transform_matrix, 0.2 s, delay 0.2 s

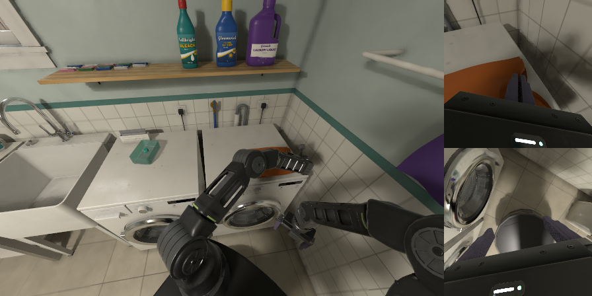R 391 -65 804, 0 1 -100, -9 -100 0, 110. L 814 98 885, 76 34 -56, 26 -94 -23, 4. Camera 39 49 1563, 58 43 -69, 60 -80 0
right matrix: 0.996 -0.092 -0.002 0.391 -0.092 -0.996 0.005 -0.065 -0.003 -0.005 -1.000 0.804; gripper: 0.110
left matrix: 0.599 0.258 0.758 0.814 -0.029 -0.939 0.343 0.098 0.800 -0.227 -0.555 0.885; gripper: 0.004

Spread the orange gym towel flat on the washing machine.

right matrix: 0.996 -0.092 -0.003 0.391 -0.092 -0.996 0.004 -0.065 -0.003 -0.004 -1.000 0.805
left matrix: 0.607 0.268 0.748 0.812 0.003 -0.942 0.334 0.098 0.795 -0.201 -0.573 0.889; gripper: 0.000
